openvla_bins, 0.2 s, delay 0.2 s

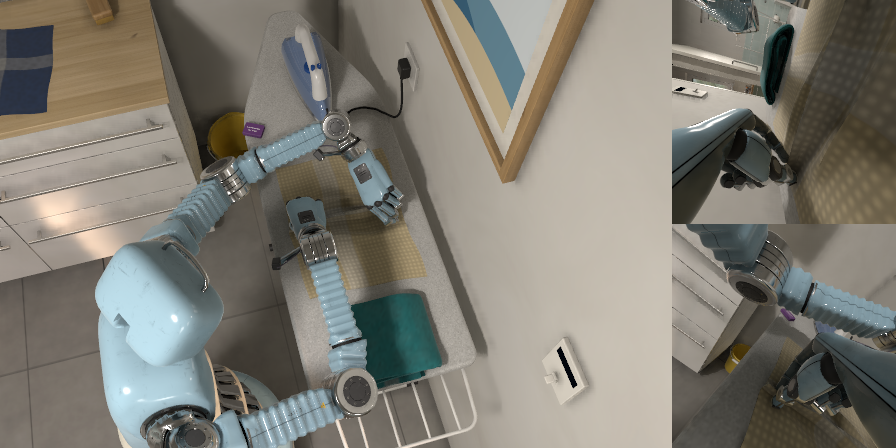R -89 4 1617, 1 46 89, -25 -86 45, 0, tips 16 76 127, 18 91 126, 7 72 70, -9 65 58, -22 62 51. L 133 -39 1638, 56 23 79, -25 -86 43, 0, tips 17 -74 126, 16 -110 127, 6 -68 81, -9 -63 66, -21 -61 59. Camera 2337, -1 -45 -89

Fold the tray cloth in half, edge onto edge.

128 128 128 128 128 128 0 128 128 128 128 128 128 128 128 128 128 128 128 128 128 128 129 130 127 126 128 127 27 129 123 127 128 128 128 128 128 128 128 128 129 128 128 128
